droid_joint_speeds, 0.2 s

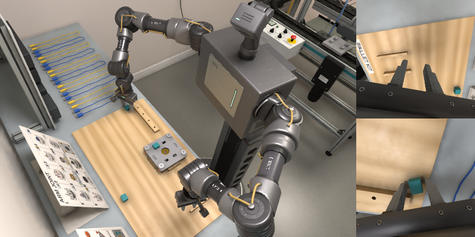R joints 81 60 -122 110 -53 -17 -76, 385 -415 32, 0 0 -100, 53 -85 0, 41. L joints 97 39 -117 126 -68 -9 -109, 408 262 156, 0 0 -100, 97 -24 0, 35. Torso joints 872. Base. Camera 715 571 1250, -35 -51 -79, -87 49 7

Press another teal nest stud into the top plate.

[0.00, -0.01, 0.00, 0.01, -0.01, -0.01, 0.02, 0.99, 0.00, 0.00, 0.00, 0.00, 0.00, 0.00, 0.00, 0.68, 0.000, 0.000, 0.000, 0.00]
